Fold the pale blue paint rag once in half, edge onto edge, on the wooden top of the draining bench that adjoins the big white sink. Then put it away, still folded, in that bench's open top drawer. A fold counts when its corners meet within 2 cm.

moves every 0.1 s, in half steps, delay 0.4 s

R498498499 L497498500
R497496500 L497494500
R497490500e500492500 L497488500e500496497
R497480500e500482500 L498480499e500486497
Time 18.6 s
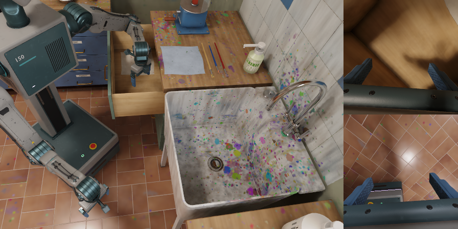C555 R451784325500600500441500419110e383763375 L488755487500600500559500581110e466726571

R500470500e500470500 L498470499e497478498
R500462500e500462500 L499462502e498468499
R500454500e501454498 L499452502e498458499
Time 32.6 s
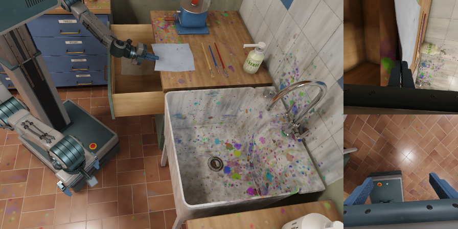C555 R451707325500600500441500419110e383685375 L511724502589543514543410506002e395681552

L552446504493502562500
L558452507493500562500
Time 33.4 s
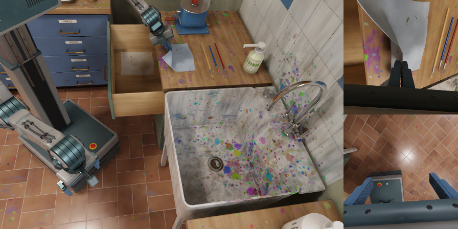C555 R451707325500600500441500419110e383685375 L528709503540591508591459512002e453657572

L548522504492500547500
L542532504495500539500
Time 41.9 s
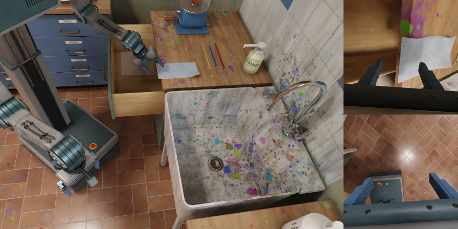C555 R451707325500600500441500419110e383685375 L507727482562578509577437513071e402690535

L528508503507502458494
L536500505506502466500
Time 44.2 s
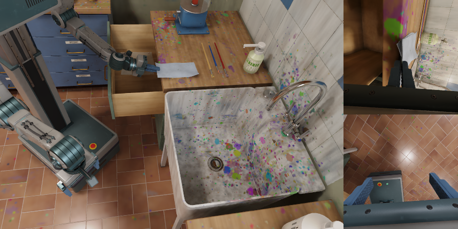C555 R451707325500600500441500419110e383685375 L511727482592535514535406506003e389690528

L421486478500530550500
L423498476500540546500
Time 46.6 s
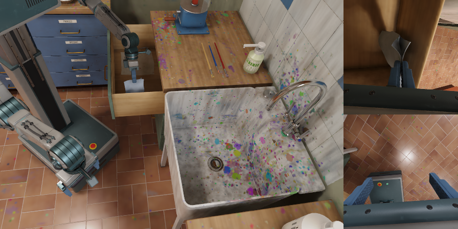C555 R451707325500600500441500419110e383685375 L480749479510591459521458412003e411675563

L486566580512500501500
L487570573512500501500
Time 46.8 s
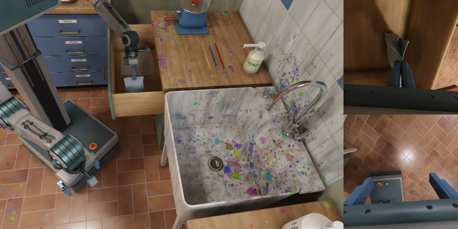C555 R451707325500600500441500419110e383685375 L479753488510592461521460411003e412671568

L489572564512500501500
L489574557512500501500
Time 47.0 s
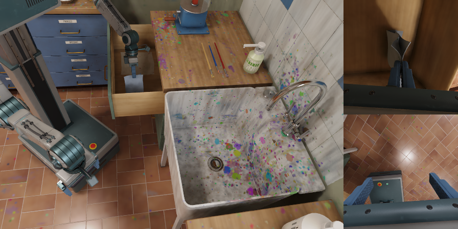C555 R451707325500600500441500419110e383685375 L478759496509593463522462410003e412668571

L491576551512500501500
L492576550513500503500
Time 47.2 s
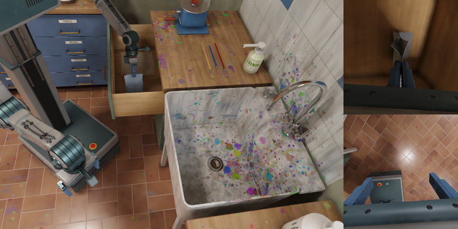C555 R451707325500600500441500419110e383685375 L477765503508594466522466409003e411668571

L492570547510500503500
L492562547510500503500
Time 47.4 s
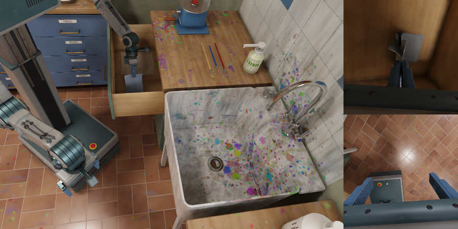C555 R451707325500600500441500419110e383685375 L476772508508595469522468408003e411670570

L490552546509500502500
L493544542507500500500
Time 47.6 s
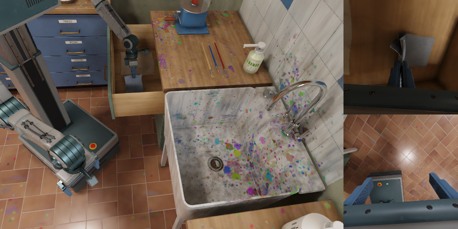C555 R451707325500600500441500419110e383685375 L475779512507596473522472407003e410672567

L494538538
L494532534504500501500
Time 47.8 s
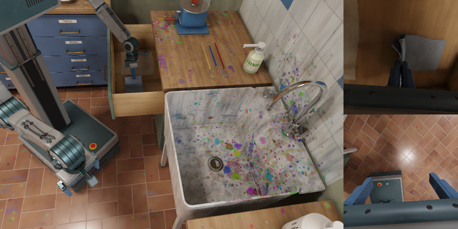C555 R451707325500600500441500419110e383685375 L475785517506597475523475406003e411674565

L496520522
hold
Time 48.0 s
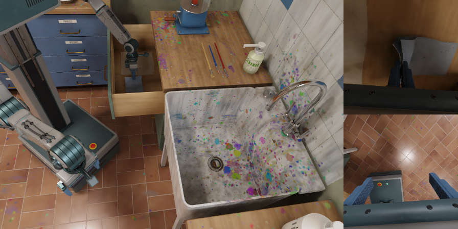C555 R451707325500600500441500419110e383685375 L474789520505597478523477405003e411675563

hold
hold
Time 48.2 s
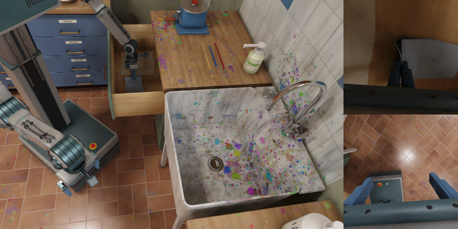C555 R451707325500600500441500419110e383685375 L474793524505598479523478405003e412676562

hold
L496494505500500500523
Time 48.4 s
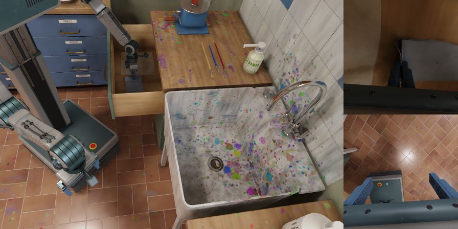C555 R451707325500600500441500419110e383685375 L474794525505598479523479405003e412676562

L494488508503498500529
L494476511507496500500
L496460512513492503540
L497434510518490503500
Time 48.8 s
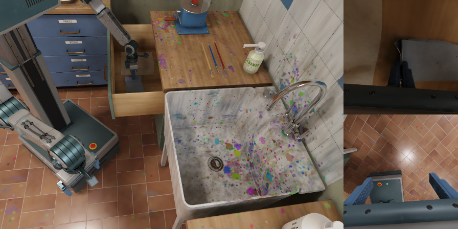C555 R451707325500600500441500419110e383685375 L473794525505598479523479405003e412676562

L499412504520488503524
L506400482518490496500
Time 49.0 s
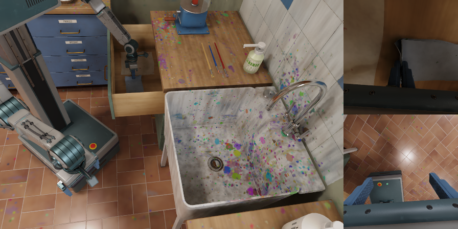C555 R451707325500600500441500419110e383685375 L473792526505598481524480405008e411675563

L513396460514494491511
L519394446510498487500
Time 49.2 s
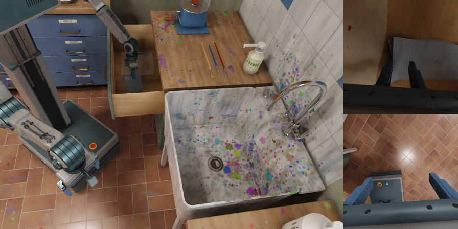C555 R451707325500600500441500419110e383685375 L473788527504599486527485405043e411673566

L521394440508498486511
L522394439508498486500
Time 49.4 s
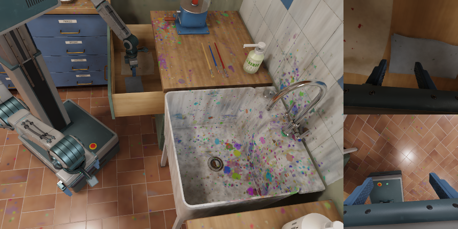C555 R451707325500600500441500419110e383685375 L473779526505600492530491405054e411669570

L522396439508500486510
L521398440508500486500
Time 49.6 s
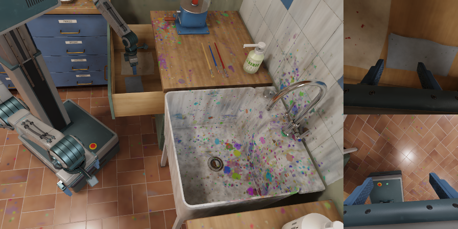C555 R451707325500600500441500419110e383685375 L475770522509600496530493405065e411667572

L518406443507500488504
L515422454506500489500
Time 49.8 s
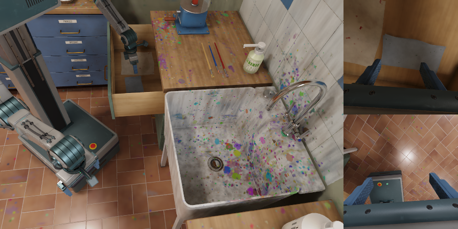C555 R451707325500600500441500419110e383685375 L477761517513599498531494405076e411666573

L510442467503500492500
L505466481
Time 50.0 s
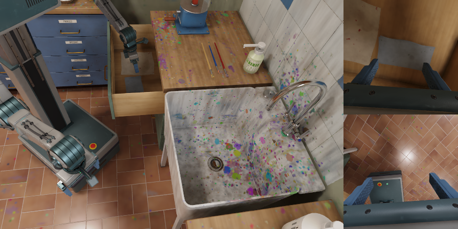C555 R451707325500600500441500419110e383685375 L479752511517599501530495405086e411666573

L502484491501500498500
hold
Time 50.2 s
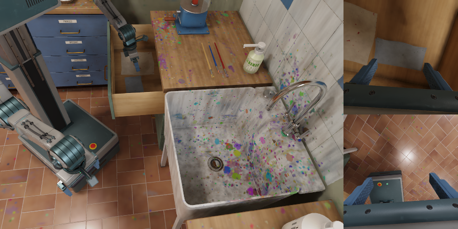C555 R451707325500600500441500419110e383685375 L480745507520598503530496405090e412668572

hold
hold
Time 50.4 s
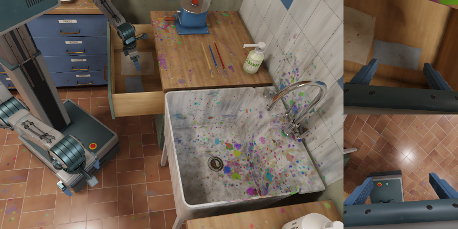C555 R451707325500600500441500419110e383685375 L481741505522597503530496405090e412668571

hold
hold
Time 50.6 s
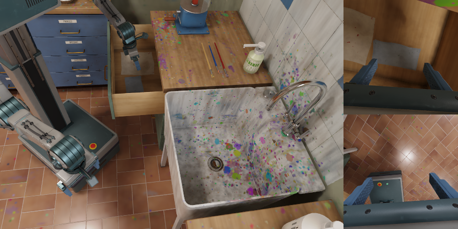C555 R451707325500600500441500419110e383685375 L481741505522597504530497405090e412669570

L497498498
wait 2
L497498500
hold
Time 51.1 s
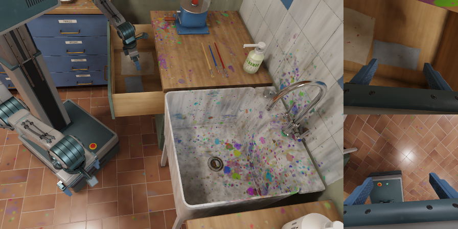C555 R451707325500600500441500419110e383685375 L481741505522597504530497405090e412669570

hold
hold
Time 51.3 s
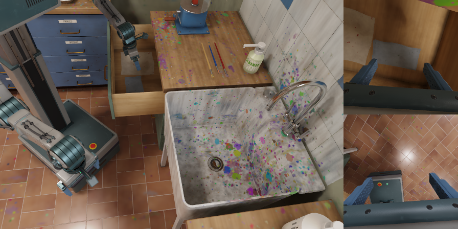C555 R451707325500600500441500419110e383685375 L481741504522597504530497405090e412669570

hold
hold
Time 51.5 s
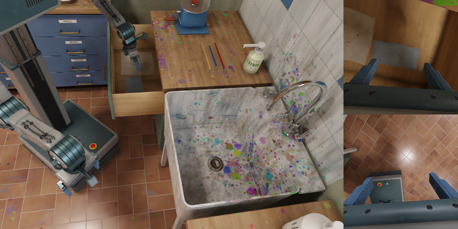C555 R451707325500600500441500419110e383685375 L481741504522597504530497405090e412669570

hold
hold
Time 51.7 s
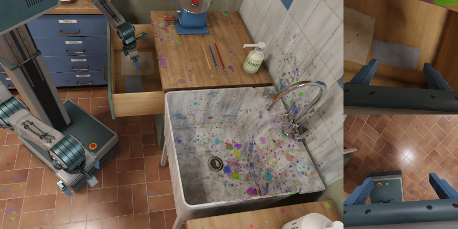C555 R451707325500600500441500419110e383685375 L481741504522597504530497405090e412669570

hold
hold
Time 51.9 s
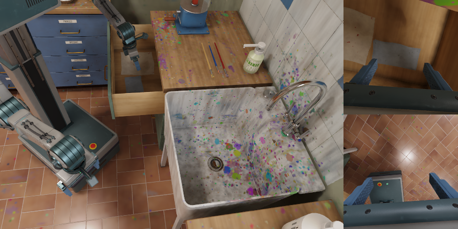C555 R451707325500600500441500419110e383685375 L481741504522597504530497405090e412669570

hold
hold
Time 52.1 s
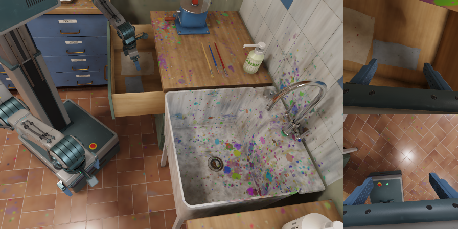C555 R451707325500600500441500419110e383685375 L481741504522597504530497405090e412669570

done
